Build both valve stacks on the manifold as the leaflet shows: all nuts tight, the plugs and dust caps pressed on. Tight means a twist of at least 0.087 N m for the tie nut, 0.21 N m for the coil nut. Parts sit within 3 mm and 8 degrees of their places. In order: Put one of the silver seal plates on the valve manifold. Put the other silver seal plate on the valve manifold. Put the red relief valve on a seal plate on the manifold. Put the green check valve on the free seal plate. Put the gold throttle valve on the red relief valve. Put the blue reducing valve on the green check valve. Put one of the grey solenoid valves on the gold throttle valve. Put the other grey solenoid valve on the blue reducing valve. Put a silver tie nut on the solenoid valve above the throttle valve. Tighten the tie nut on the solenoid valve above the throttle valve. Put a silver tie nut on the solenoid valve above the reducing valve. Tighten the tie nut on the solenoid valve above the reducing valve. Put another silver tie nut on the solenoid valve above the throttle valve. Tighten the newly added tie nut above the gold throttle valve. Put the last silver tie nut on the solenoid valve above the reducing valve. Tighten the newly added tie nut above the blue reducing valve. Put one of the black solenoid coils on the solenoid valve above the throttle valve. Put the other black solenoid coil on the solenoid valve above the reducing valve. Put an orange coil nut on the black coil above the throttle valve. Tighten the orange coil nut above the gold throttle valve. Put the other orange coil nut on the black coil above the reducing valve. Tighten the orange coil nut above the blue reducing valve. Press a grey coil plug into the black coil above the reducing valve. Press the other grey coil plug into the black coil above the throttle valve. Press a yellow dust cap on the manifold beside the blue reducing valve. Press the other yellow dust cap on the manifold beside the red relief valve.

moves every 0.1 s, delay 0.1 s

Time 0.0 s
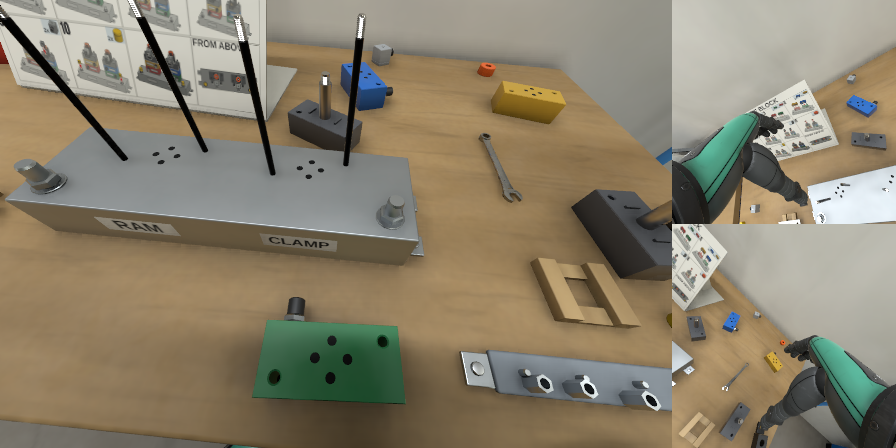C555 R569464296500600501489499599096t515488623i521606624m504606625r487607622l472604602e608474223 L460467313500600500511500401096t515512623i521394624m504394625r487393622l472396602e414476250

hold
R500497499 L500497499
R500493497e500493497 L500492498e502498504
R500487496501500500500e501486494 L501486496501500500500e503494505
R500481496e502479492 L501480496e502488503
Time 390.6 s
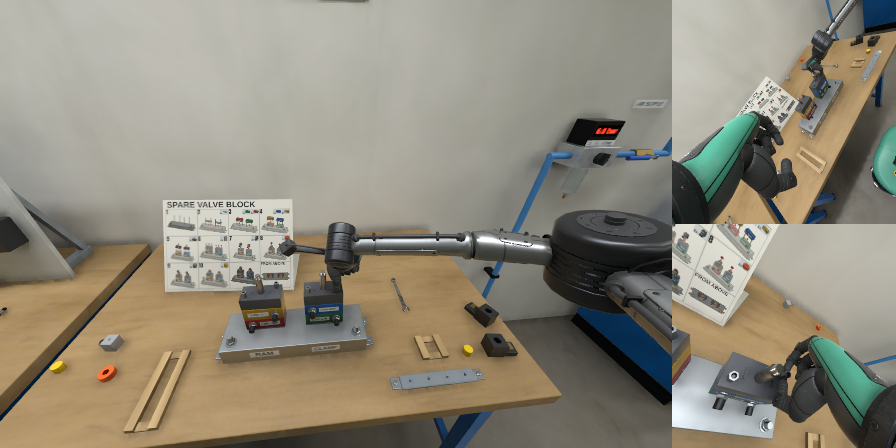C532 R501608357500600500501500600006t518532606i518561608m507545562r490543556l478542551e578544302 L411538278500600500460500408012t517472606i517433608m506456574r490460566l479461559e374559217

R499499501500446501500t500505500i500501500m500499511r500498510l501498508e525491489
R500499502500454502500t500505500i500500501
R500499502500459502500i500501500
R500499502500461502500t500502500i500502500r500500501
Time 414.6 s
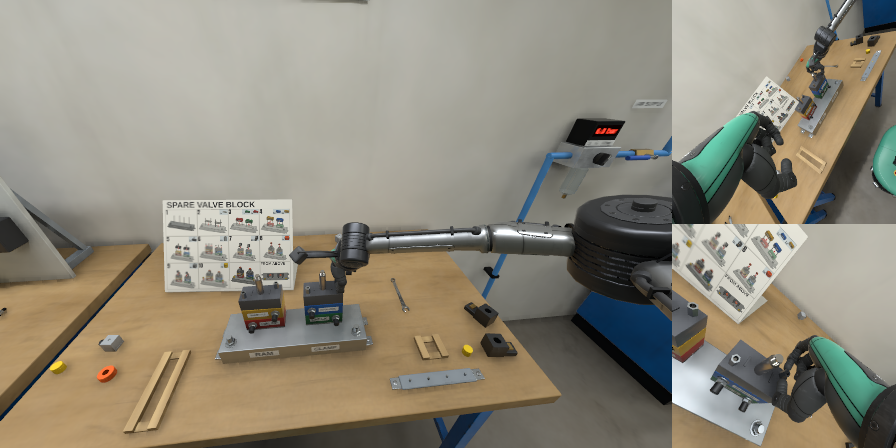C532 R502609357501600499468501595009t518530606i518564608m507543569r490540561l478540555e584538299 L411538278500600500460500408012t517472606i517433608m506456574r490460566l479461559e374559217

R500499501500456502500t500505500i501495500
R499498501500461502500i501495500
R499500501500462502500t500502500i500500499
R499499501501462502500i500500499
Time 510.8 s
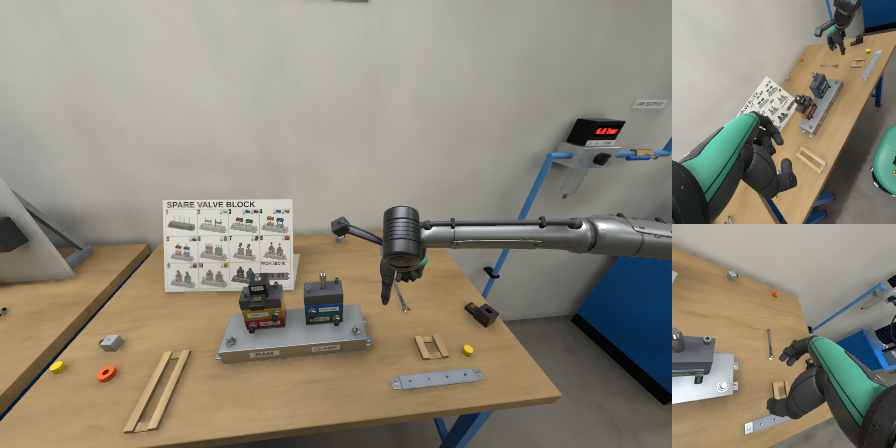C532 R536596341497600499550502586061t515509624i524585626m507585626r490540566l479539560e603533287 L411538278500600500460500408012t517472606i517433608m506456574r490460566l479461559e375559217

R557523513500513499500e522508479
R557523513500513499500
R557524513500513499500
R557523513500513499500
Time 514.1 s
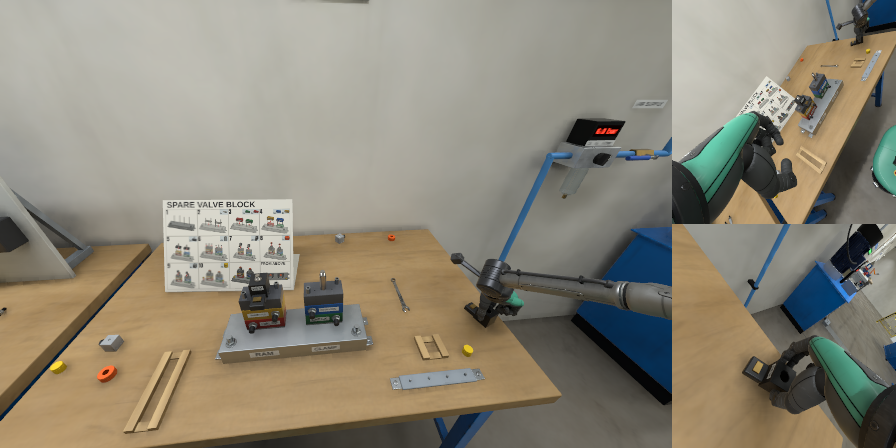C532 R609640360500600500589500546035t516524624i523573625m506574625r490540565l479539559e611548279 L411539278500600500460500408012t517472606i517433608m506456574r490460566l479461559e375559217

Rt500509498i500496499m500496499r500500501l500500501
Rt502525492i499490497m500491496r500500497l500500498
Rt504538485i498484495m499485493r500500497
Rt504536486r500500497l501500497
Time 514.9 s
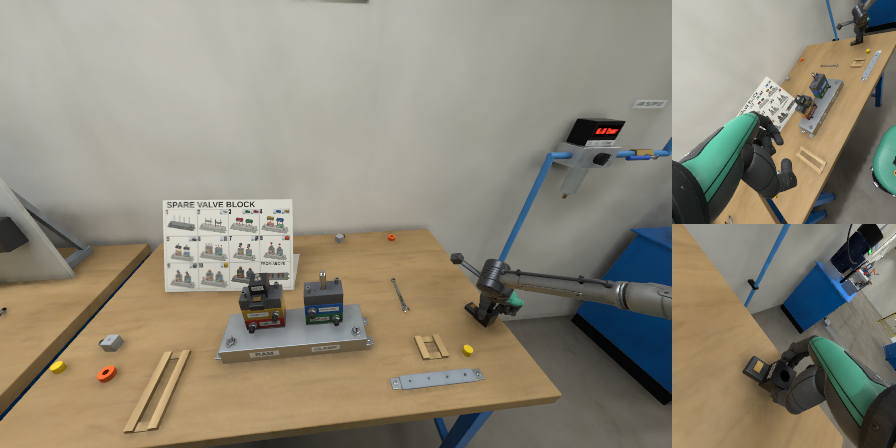C532 R609640360500600500589500546032t516525624i523572625m506572625r490540561l479540555e611548279 L411539278500600500460500408012t517472606i517433608m506456574r490460566l479461559e375559217

Rt503530489i499484496m500486495l500500498
R500497500t502528491i499486497m500487496r500501497l500501498
R499487500500499500500t502527491l500501498
R495475500500497500500t502526492i499487497m500488496
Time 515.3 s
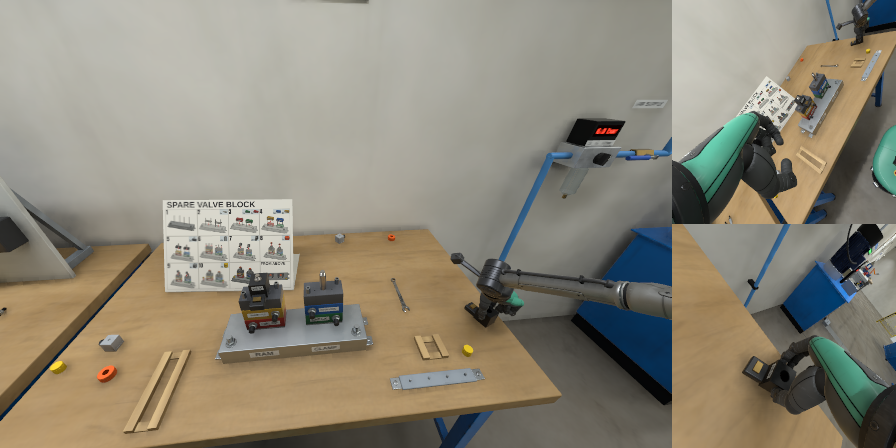C532 R609638360500600500589500546032t515525624i523572625m506572625r490541557l479541552e611547278 L411539278500600500460500408012t517472606i517433608m506456574r490460566l479461559e374559217

R478468499500486500500t502525492r499501499l500501499
R460466497500473500500l500501499
R447467496500464500500t502524493r500501499
R442469497500461501500i499488497m499489496r500502499e509489487
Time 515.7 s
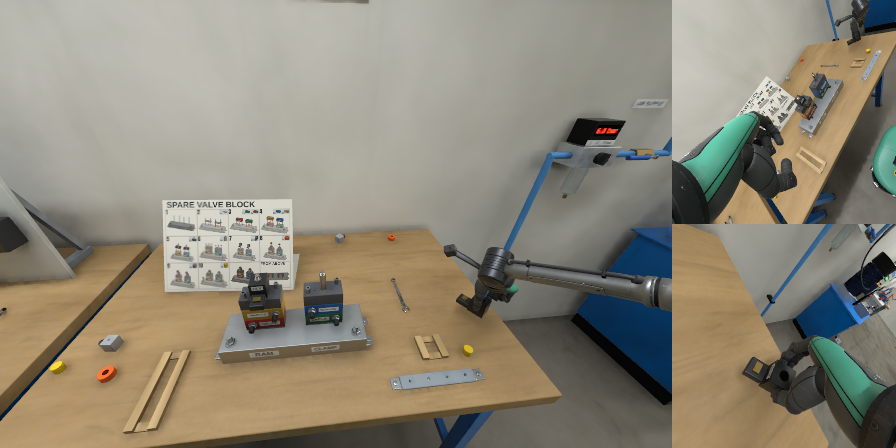C532 R595625359501600500569500573032t515525624i524572625m507572625r490542556l478542551e616543272 L411539278500600500460500408012t517472606i517433608m506456574r490460566l479461559e374559217

R440470497500460501500e506490491
R441470496500460501500e504491494
R440470496500459501500e500492500
R440469497500459501500
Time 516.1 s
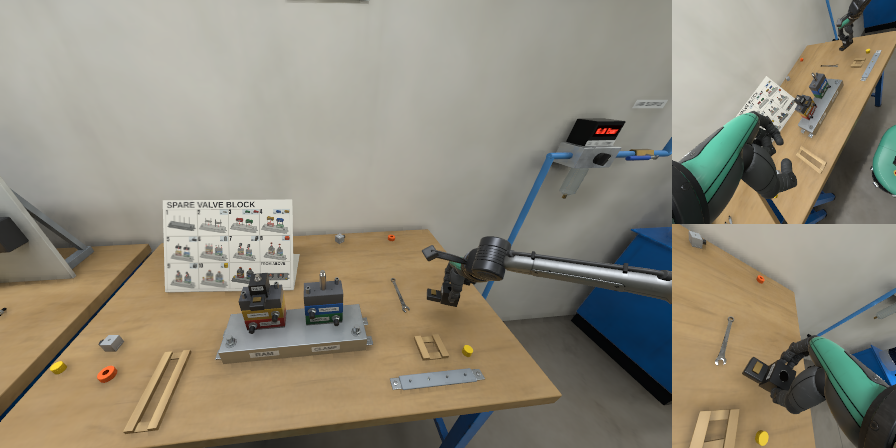C532 R570613358501600500518500598032t515524624i524572625m506572625r490543556l478542551e618539270 L411539278500600500460500408012t517472606i517433608m506456574r490460566l479461559e374559217

R440469497500459501500
R441469497500460501500
R441469497500460501500
R440469497499459501500
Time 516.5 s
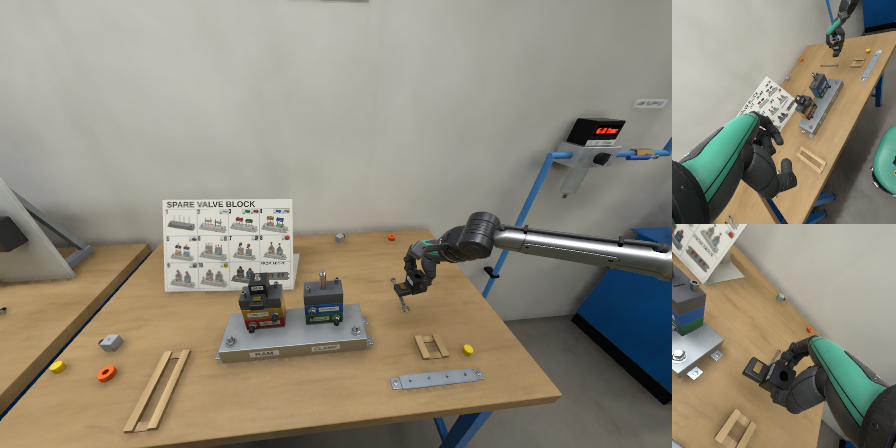C532 R546601356501600501461500592032t515524624i524572625m506572625r490543556l478542551e614535275 L411538278500600500460500408012t517472606i517433608m506456574r490460566l479461559e374559217

R440469498499459501500e477488527
R440469498500460501500e473491529
R440469498500460502500t503525492i498488497m500489497e467493531
R440470497499459501500
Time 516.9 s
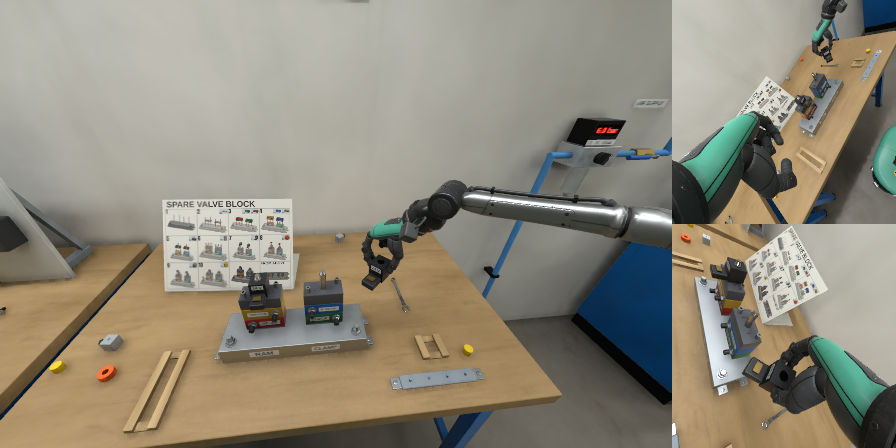C532 R521589355501600500416501555032t515524624i524572625m506572625r490543556l478542551e603532287 L411538278500600500460500408012t517472606i517433608m506456574r490460566l479461559e375559217

R439467498500459501500
R441473496499461501500t502526491i499487497m499488496
R450482497500467502500
R462495498500475501500
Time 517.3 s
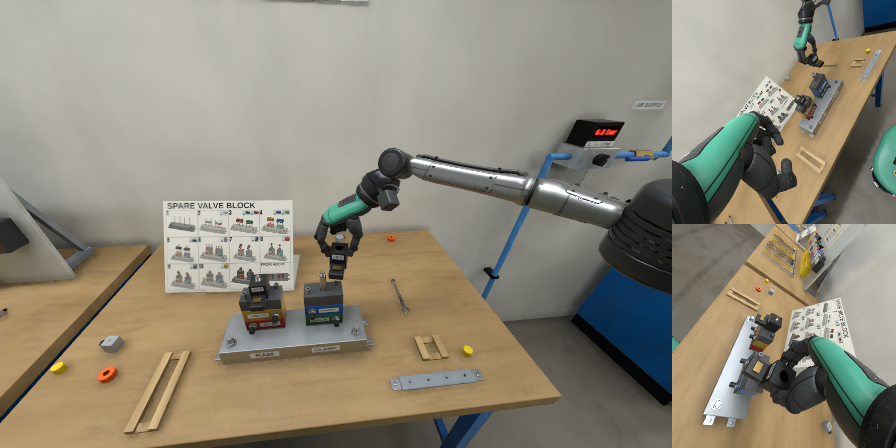C532 R498579354500600500400500503032t516525624i523572625m506572625r490543556l478542551e583533300 L411539278500600500460500408012t517472606i517433608m506456574r490460566l479461559e375560217

R480507499500486500500e475505510
R494511499e492504503
R501509499e502503499
Re502501499
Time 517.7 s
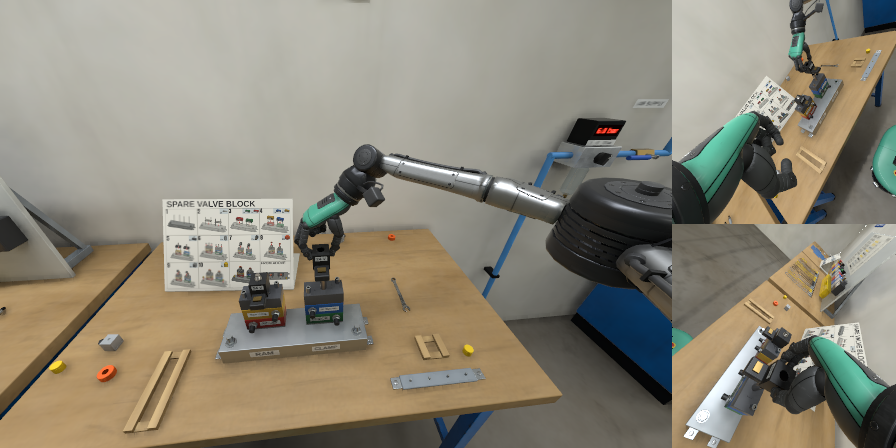C532 R492582353500600500400500490032t516525624i523572625m506572625r490543556l478542551e577535302 L411538278500600500460500408012t517472606i517433608m506456574r490460566l479461559e375559217

hold
R500499500
hold
R501500500
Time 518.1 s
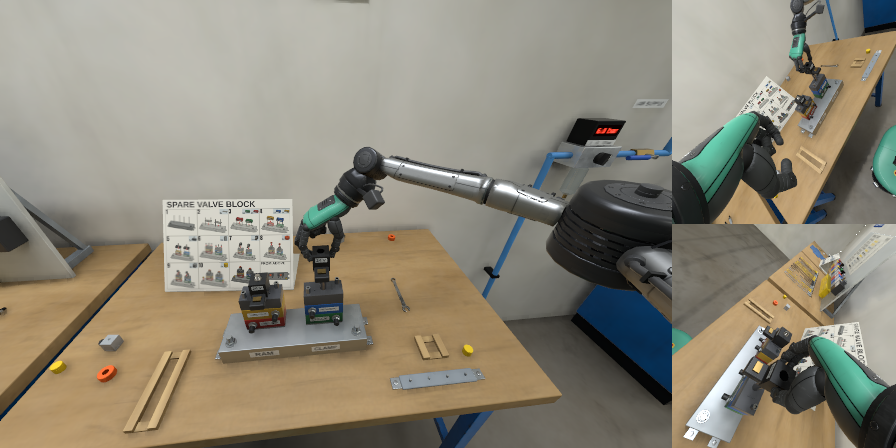C532 R492582354500600500400500490032t516525624i523572625m506572625r490543556l478542551e577535302 L411538278500600500460500408012t517472606i517433608m506456574r490460566l479461559e375559217

R501502499499500499500
R501503499
R500503499498499499500
R501503500498499499500
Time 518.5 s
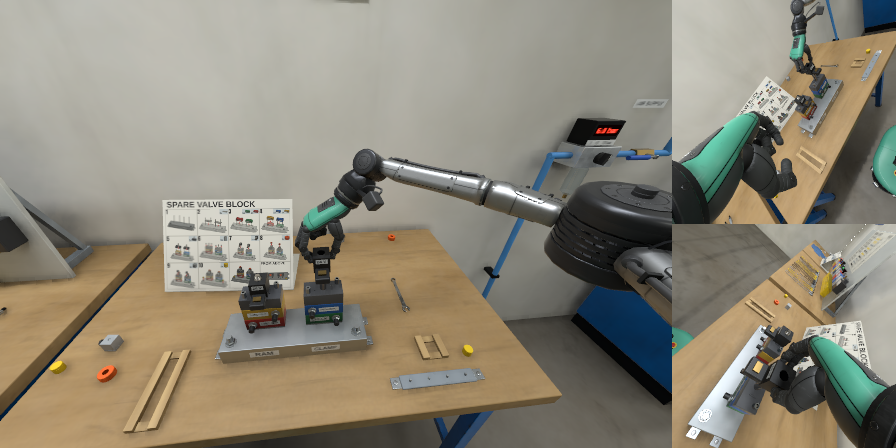C532 R493583353501600499401501490032t516525624i523572625m506572625r490543556l478542551e576536302 L411538278500600500460500408012t517472606i517433608m506456574r490460566l479461559e374559217

R501503500
R500502499500500499500
R500502499
R500502499
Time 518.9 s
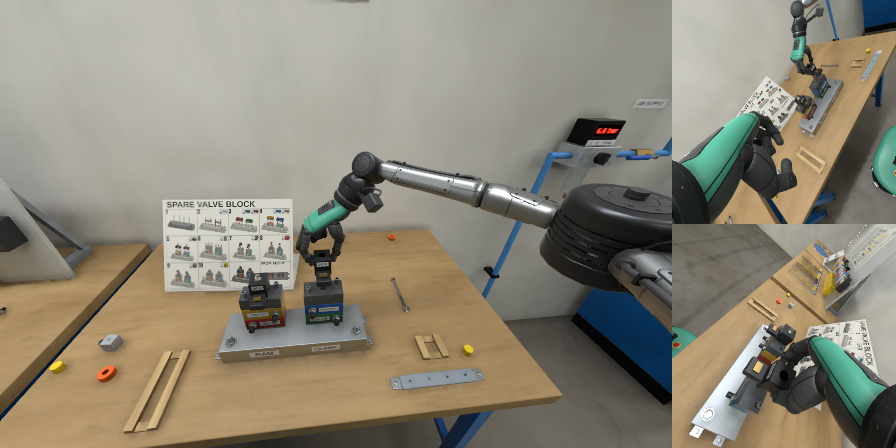C532 R493585353503600498401502490032t516525624i523572625m506572625r490543556l478542551e575536302 L411538278500600500460500408012t517472606i517433608m506456574r490460566l479461559e375559217

R500503499
R500503500
R500504500
R500504499
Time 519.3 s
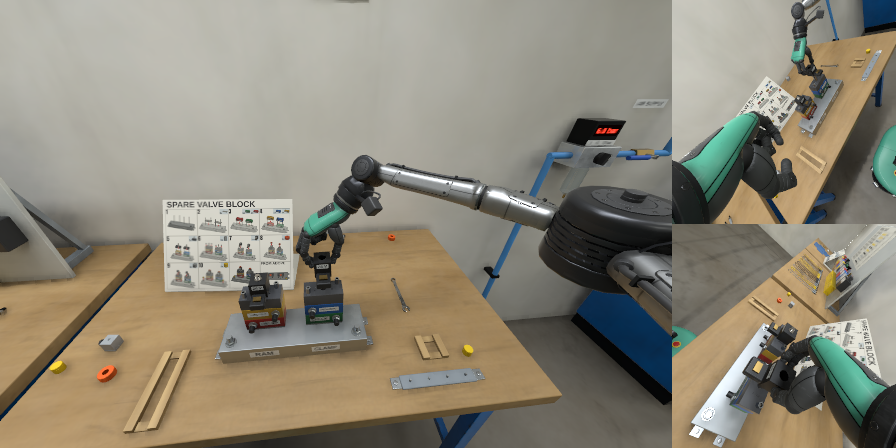C532 R493587353503600498401502490032t516525624i523572625m506572625r490543556l478542551e575537303 L411538278500600500460500408012t517472606i517433608m506456574r490460566l479461559e375559217

R500503499
R500503500
R500503500
R500502499
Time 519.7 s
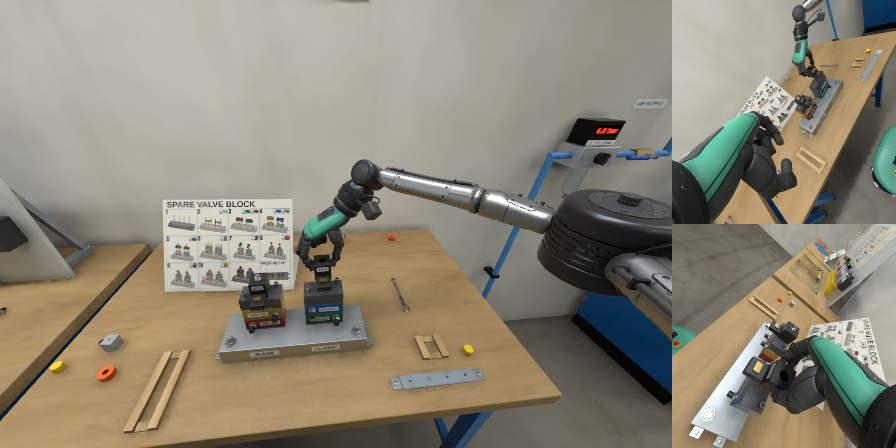C532 R493589353503600498401502490032t516525624i523572625m506572625r490543556l478542551e575538303 L411538278500600500460500408012t517472606i517433608m506456574r490460566l479461559e375559217

R500501499
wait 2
R500499500
hold
R500500500e499497500
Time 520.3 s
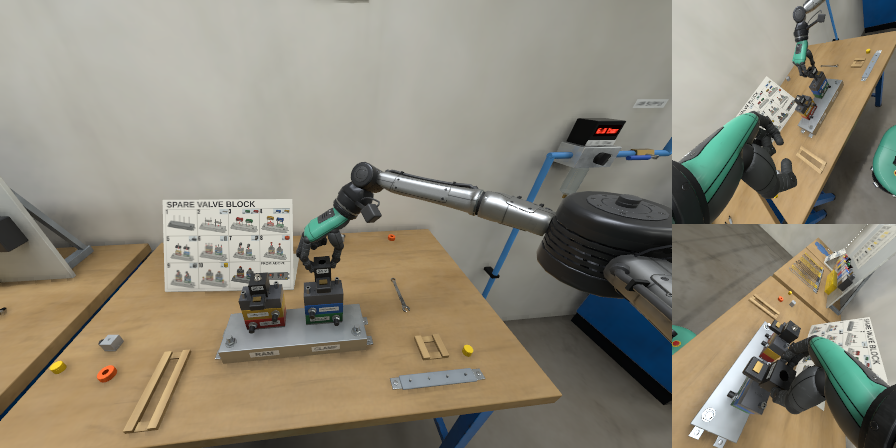C532 R493590353503600498401502490032t516525624i523572625m506572625r490543556l478542551e575539303 L411538278500600500460500408012t517472606i517433608m506456574r490460566l479461559e375559217

R500509499e500501500
R500517499499500500500e499506500
R501520499e499509500
R500514500
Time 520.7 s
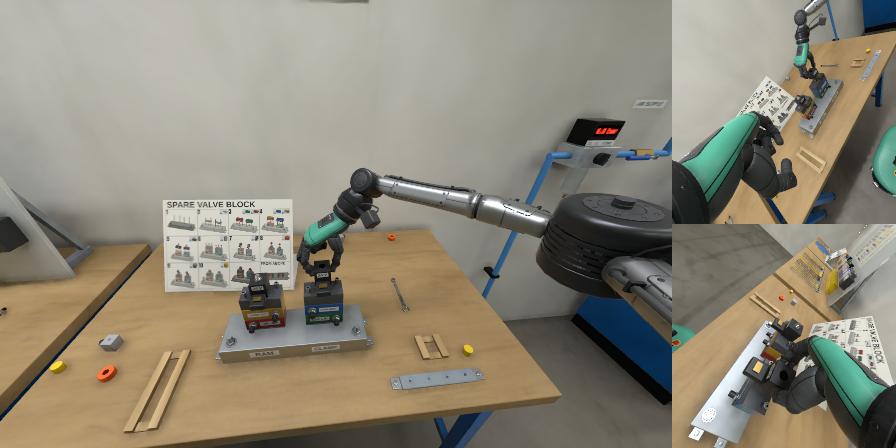C532 R493595353503600497401502490032t516525624i523572625m506572625r490543556l478542551e575540303 L411538278500600500460500408012t517472606i517433608m506456574r490460566l479461559e375559217

R500511500
R500508499
R500504499
hold
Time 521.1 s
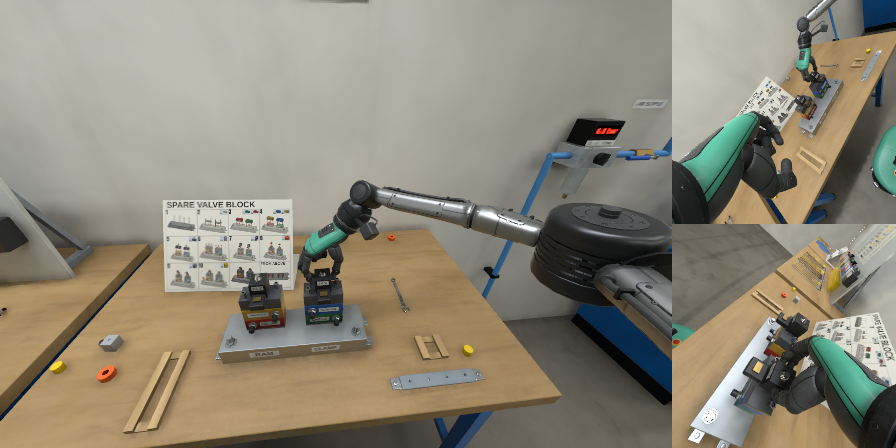C532 R493600353503600497401502490032t516525624i523572625m506572625r490543556l478542551e574542303 L411539278500600500460500408012t517472606i517433608m506456574r490460566l479461559e375559217

hold
R500500500t501520495i499490498m500491498
Rt500507498i500496499m500497499
Rt500499500i500501500m500501500
Rt500499500
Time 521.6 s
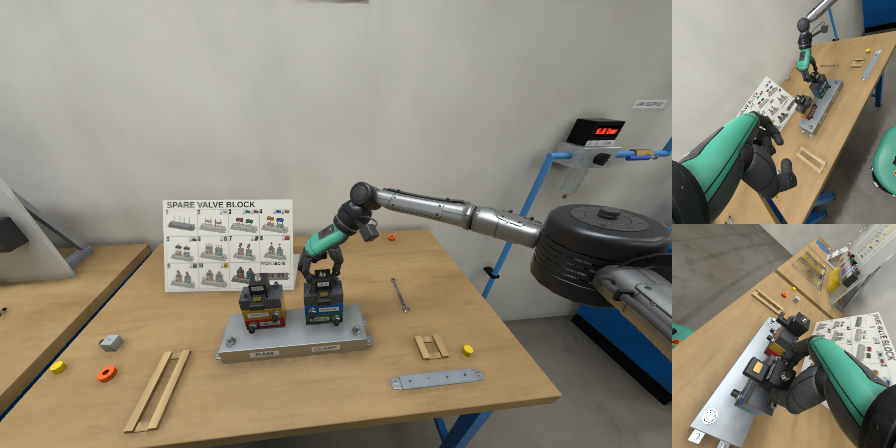C532 R493600353502600497401502490034t515523624i524572625m506572625r490543556l478542551e575542303 L411539278500600500460500408012t517472606i517433608m506456574r490460566l479461559e375559217

Rt500499500i500502500m500502500
Rt500499500i500503500m500503500
Rt500494500i500506500m500506500r500499501l500499501
Rt500489500i500508500m500508500r500499502
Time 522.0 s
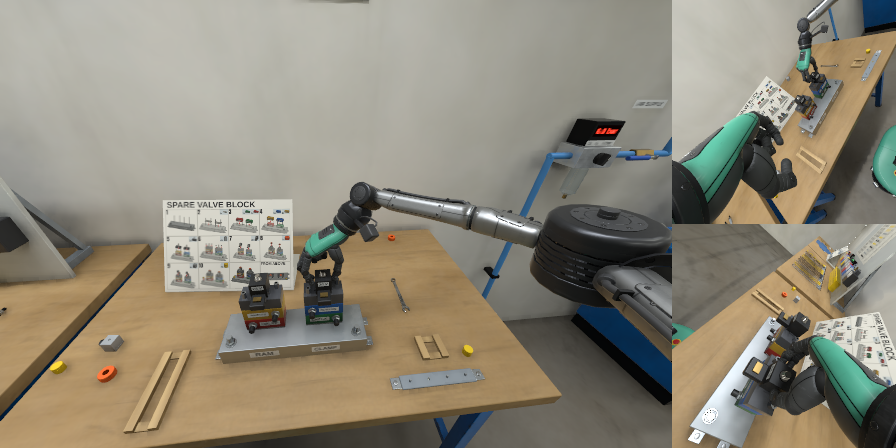C532 R493600353503600497401502490041t515520624i524576625m506576625r490543556l478542551e574543303 L411539278500600500460500408012t517472606i517433608m506456574r490460566l479461559e375559217

Rt500491500i500505500m500505500r500498506l501498505
Rt500496500r500499504l501499503
Rr500497504l501499506
Rr500499505
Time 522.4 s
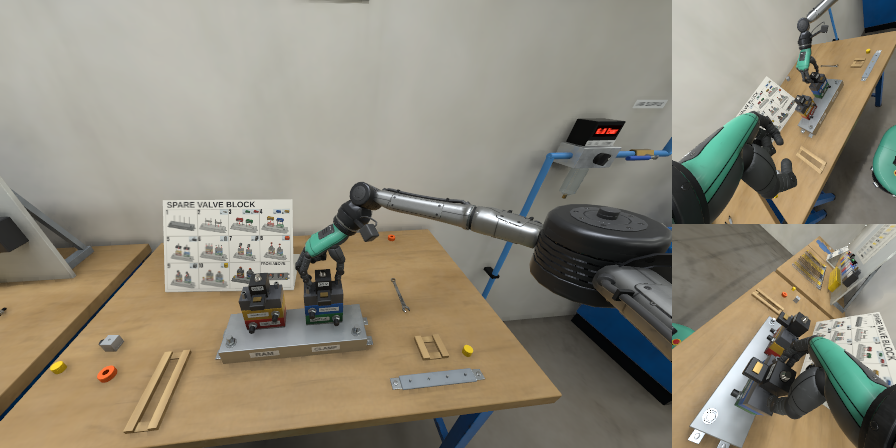C532 R493600353503600497401502490054t515512624i524581625m506581625r490541561l479540555e574542303 L411539278500600500460500408012t517472606i517433608m506456574r490460566l479461559e375559217

Rl500499504
Rr500501503l500500502
hold
Rr500500501
Lt501503504i500496505m500500504
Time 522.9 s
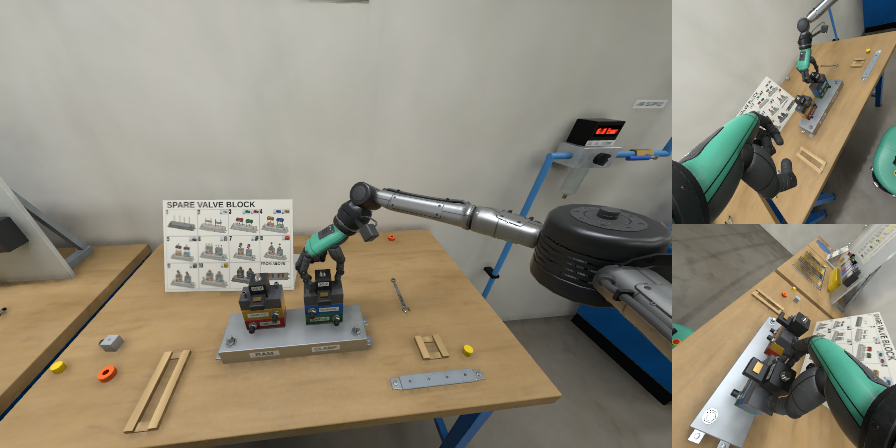C532 R493600353503600497401502490054t515513624i524581625m506581625r490540566l479539560e574542303 L411539278500600500460500408012t517472606i517433608m506456574r490460566l479461559e375559217

Lt501513514i500485515m499495523
Lt500526518i502471517m498472544
Lt499533512i505469510m499448544
Lt499526504i506478501m499448527
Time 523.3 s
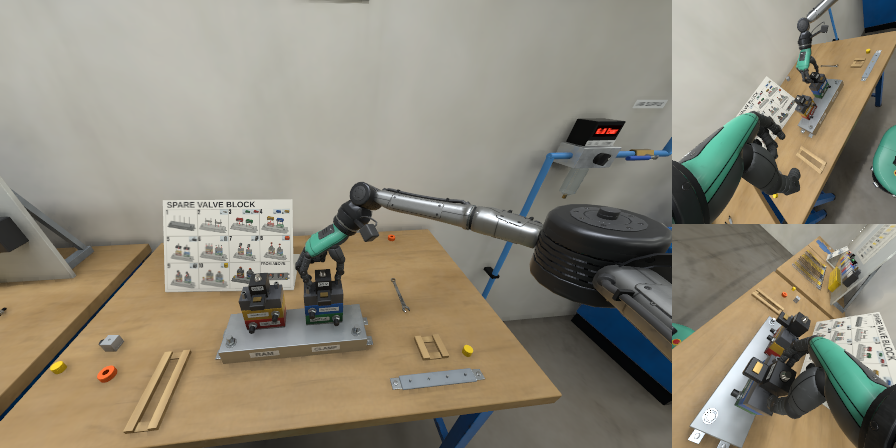C532 R493600353503600497401502490054t515513624i524581625m506581625r490540566l479539560e574542303 L411539278500600500460500408063t518497624i519404626m504432618r490460566l479461559e375559217

Lt498514499i505490498m502463507
Lt498506498m502482500
hold
hold
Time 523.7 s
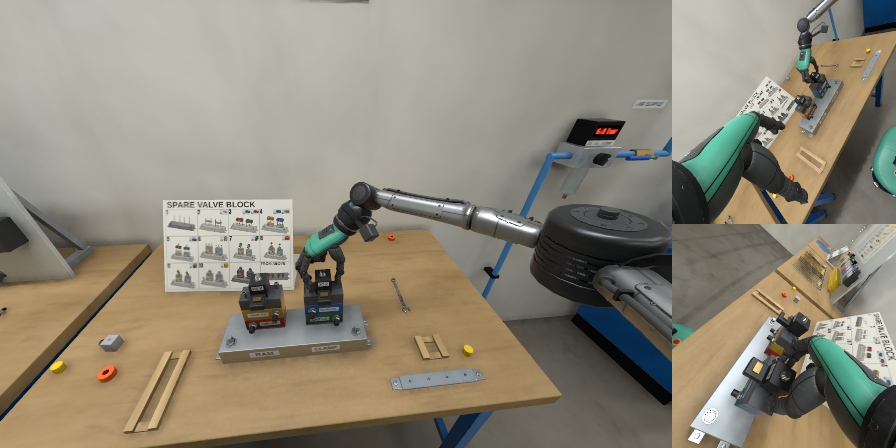C532 R493600353503600497401502490054t515513624i524581625m506581625r490540566l479539560e574542303 L411539278500600500460500408096t516511623i523397625m506394625r490460566l479461559e375559217

R500488500 L495510504e503507497
R501475499500501500500 L490521510t500491502i500502500m500503500e505515491
R507461495500503500500 L483534516t500485502i500507500m500509500e508521485
R515455489500506500500 L479542519t500482501i500510500m500513500e511524482
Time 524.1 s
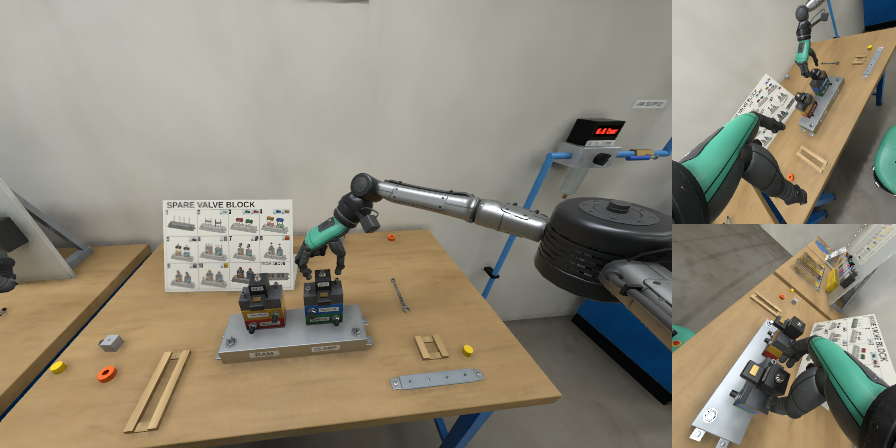C532 R494591352503600497400502491054t515513624i524581625m506581625r490540566l479539560e577538302 L407547282500600500460500408091t515504624i523401626m506397625r490460566l479461559e377564213

R529458480501510500500 L476548522t500487500m500512500e513526483
R541466472501514500500 L475551524t500488500i500508499m500512500e513524486
R548472467500517500500 L475553525t500494500i500511500m500512500e512521489
R548473466499517500500 L475552525t500498500i500505500m500507500e510516491
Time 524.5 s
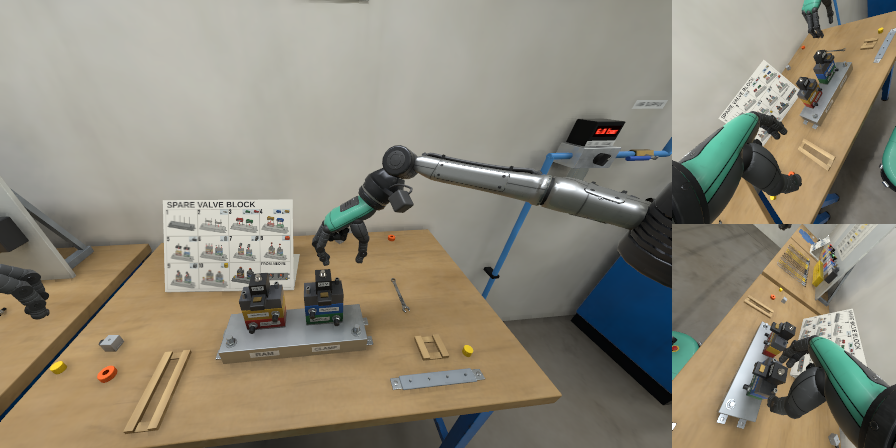C532 R509575342502600498401502510054t515513624i524581625m506581625r490540566l479539560e597530291 L397568291500600500460500408060t515488624i523413625m506413625r490460566l479461559e381574208

R547473467499517500500 L473552525501500500500t500489499i500503500r500500499
R547473467500517500500 L472553525t500499500i500501500m500502500r500500501e509514500
R547473467500517500500 L473554525t500496500i500503500m500503500r500500501
R547473467499517500500 L474553525t501485497i500511499m500511498r500500498l500499498
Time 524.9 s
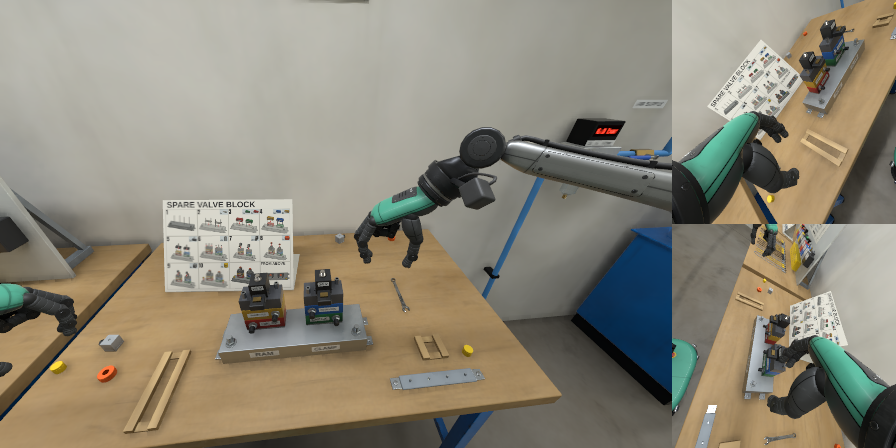C532 R529564328501600499406501534054t515513624i524581625m506581625r490540566l479539560e616529271 L386590301501600499460500408052t515484624i523417626m506418625r490460566l479461559e385579207

R548473467499517499500 L474552526t500503500i500503500m500502500r499500500l500500501
R548473467500517499500 L474552526501501501500r500500501l500500501
R547473468500517499500 L474552526r500500501
R547473468499517500500 L474552525
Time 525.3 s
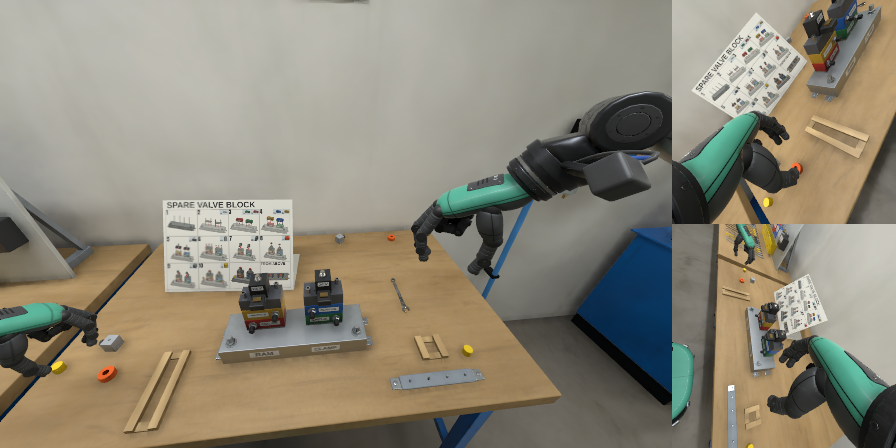C532 R548553315500600500418500557054t515513624i524581625m506581625r490540566l479539560e626535249 L375613312500600499459499409051t515486624i523420626m506420625r490460566l479461560e384580213

R548473468499517500500 L476546523t500501500
R547473468500517499500e503521462 L480539520
R542476471500515499500e500518472 L486527515
R536480476499512499500e499515482 L492517510
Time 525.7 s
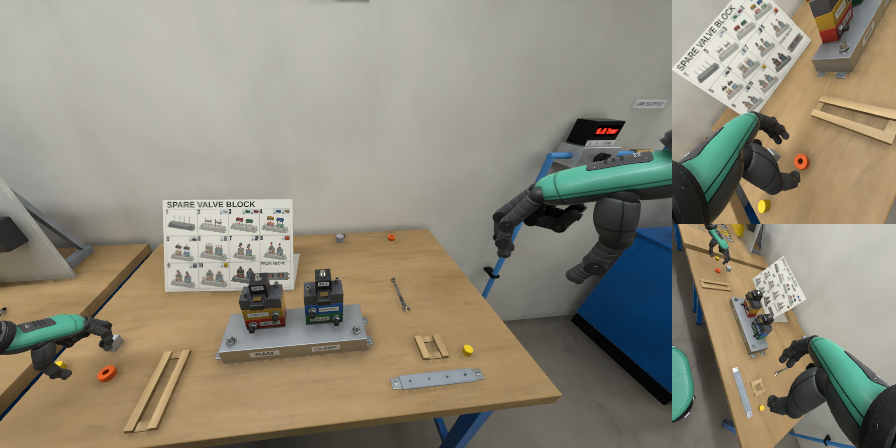C532 R567542301500600501433499575054t515513624i524581625m506581625r490540566l479539560e628544232 L366629319500600499459499409052t515487624i523420626m506420625r490460566l479461560e386583222

R526485483499509499500 L496506506
R517491490499506499500
R508495496
hold
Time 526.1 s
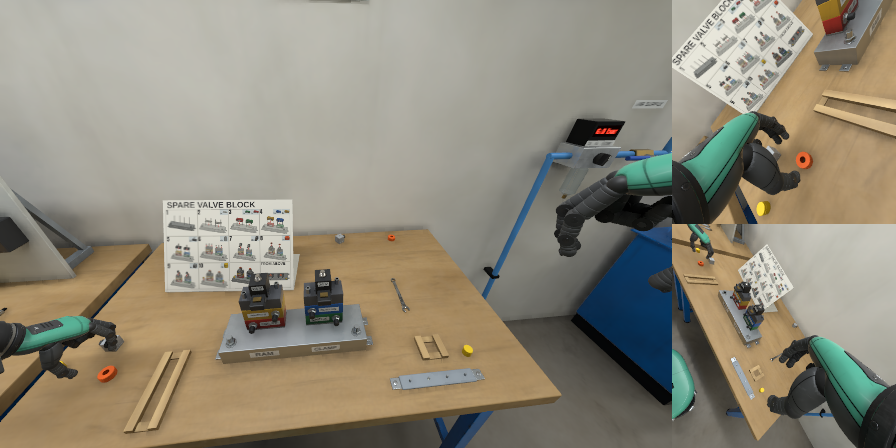C532 R575539296500600501441500581054t515513624i524581625m506581625r490540566l479539560e628547229 L365631321500600500459500409052t515487624i523420626m506420625r490460566l479461560e386583224

R500499500
L500500500
L500502500
L500511499
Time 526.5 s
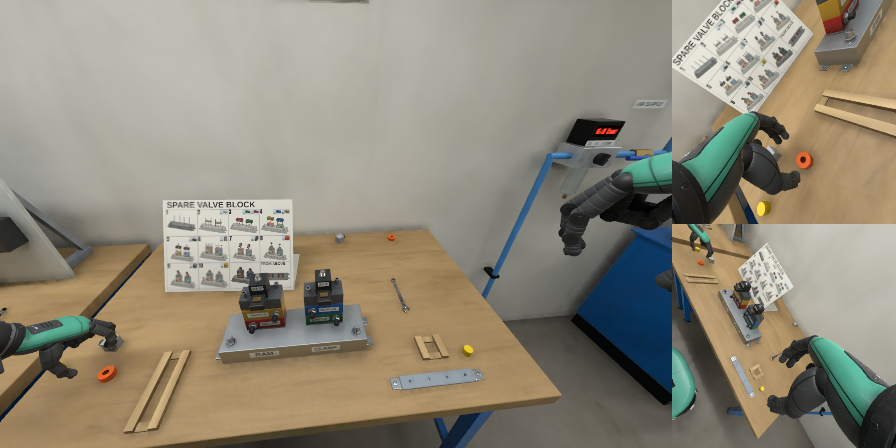C532 R575538296501600500441500580054t515513624i524581625m506581625r490540566l479539560e628547229 L365632321500600500459500409052t515487624i523420626m506420625r490460566l479461560e386583224

L500522498500500499500t500497500i500503500m500503500
L500529499t500495500i500502500m500502500
L501528500t501483498i500508499m500507499r500500498l500500498
L500523500t500499500i500501500m500501500r500500501l500500499
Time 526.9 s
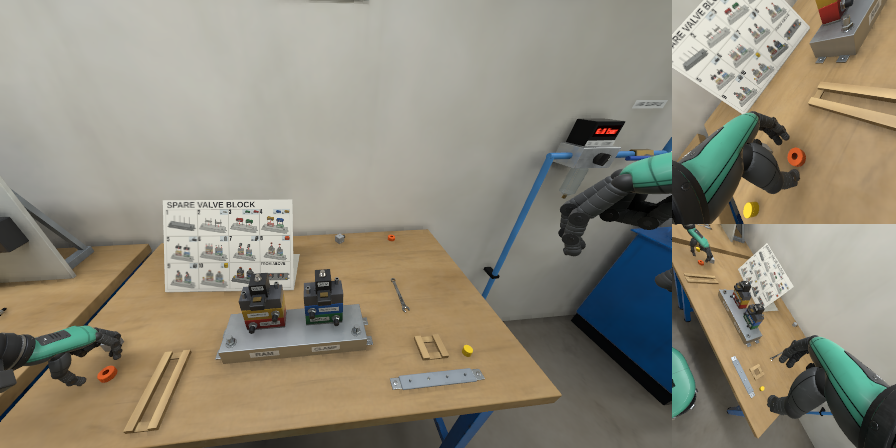C532 R575538296501600500441500580054t515513624i524581625m506581625r490540566l479539560e628546229 L365642320501600500459500409043t515481624i523423625m506423625r490460566l479461559e389586225

L500517499t501488498i500508499m500507499r500500499l500500499
L500509499t499506501i500499500m500499501r500500501l500500501
hold
hold
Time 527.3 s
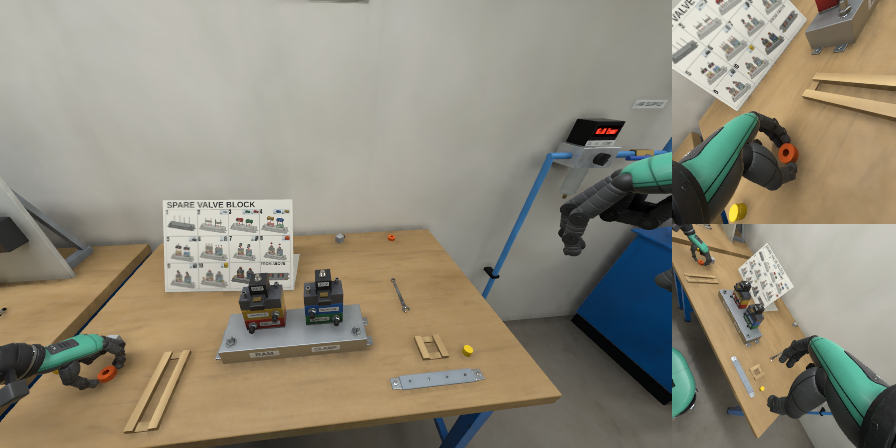C532 R575538296501600500441500580054t515513624i524581625m506581625r490540566l479539560e628547229 L365647320500600500459500409035t515477624i523427625m506426625r490460566l478461559e390588226

L500500500t500498500i500502500m500503500
Lt500491500i500509500m500510500
Lt500489500i500511500m500511500
Lt501491499i500503500m500504499r500500499l501500499
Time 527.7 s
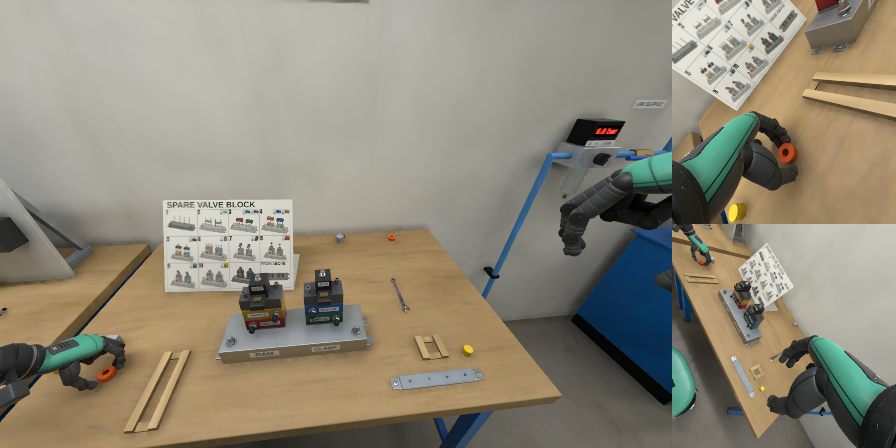C532 R575538296501600500441500580054t515513624i524581625m506581625r490540566l479539560e628546229 L365647320500600500459500409027t515474624i523432625m506432626r490460566l478461559e390588226

Lt502479494i499508498m500508496r500500497l501499498
Lt504466486i498514495m499514493l501500497
Lt504466485i498518494m499517493r500500497
Lt503467486i498520494m499518493r500500497l500500498
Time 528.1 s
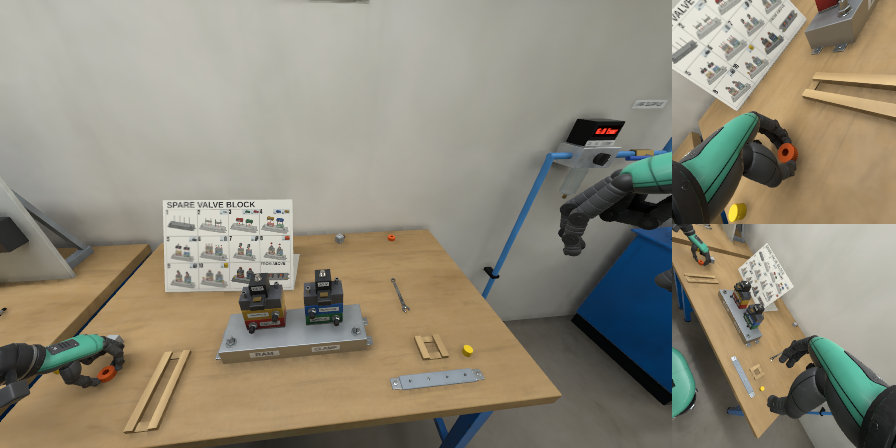C532 R575538296501600500441500580054t515513624i524581625m506581625r490540566l479539560e628547229 L365647320500600500459500409023t516470623i524432625m506432625r490460563l479461557e390588226

Lr500500497l500500498
Lr500500497l501499498
Lt503469487i497517494m500516493r500500497l501499498
Lt502473489i497514495m500514494l500499498
Lt502475491i497513496m500513495r500499497l500500498e492491496
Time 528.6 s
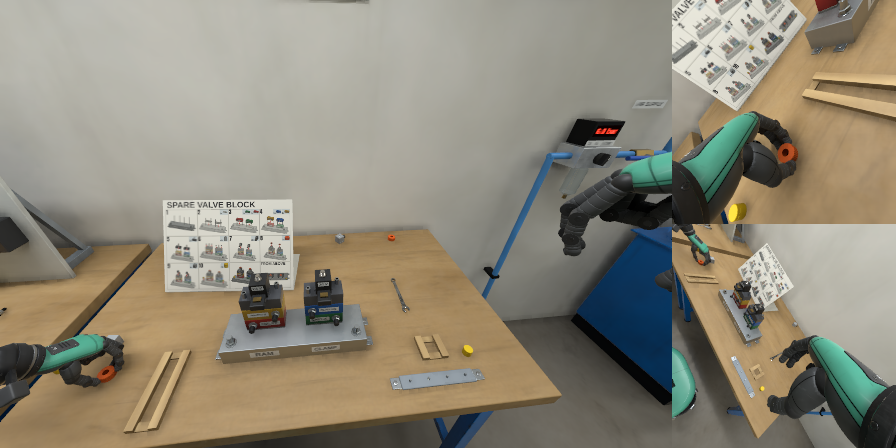C532 R575538296501600500441500580054t515513624i524581625m506581625r490540566l479539560e628547229 L365647320500600500459500409023t515471624i524433625m506433625r490460559l479460554e390588226

Lt502476491i498513496m500512495l500500498e484481495
Ll500499498e482476495
L500499500r499499499e483476497
Le485476499
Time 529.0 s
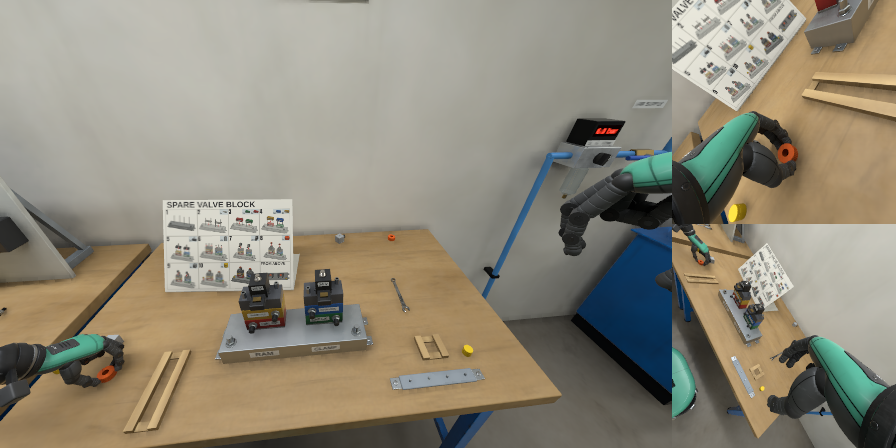C532 R575538296501600500441500580054t515513624i524581625m506581625r490540566l479539560e628546229 L365647320500600500459500409023t515471624i524433625m506433625r490459557l479459552e385581225

Le487477501
Lm500512496r500498499e489478502
L500500500t501476492e490479504
Le492481504
